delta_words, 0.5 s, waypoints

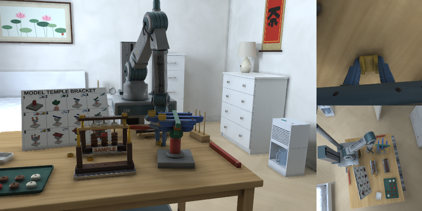R 17 444 1242, 0 100 0, -76 0 65, 31. Base. Camera 1217, 0 20 98, 100 -1 0

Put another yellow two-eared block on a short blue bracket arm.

R left 1 up 58 near 1 cw 2 close 5 B500500500
